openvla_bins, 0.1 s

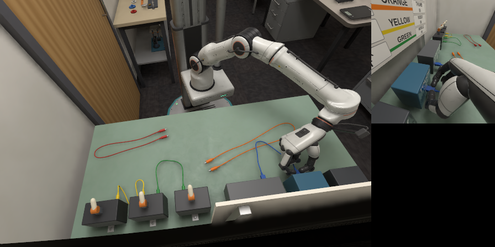R 428 193 689, 12 92 38, -99 11 5, 2, tips 27 50 154, 29 81 157, 9 64 89, -15 61 79, -31 60 72. Base. Camera 748, -9 -56 -82

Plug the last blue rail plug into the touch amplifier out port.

128 127 129 128 128 128 0 128 128 128 128 128 128 128 128 128 128 128 128 128 128 128 128 128 128
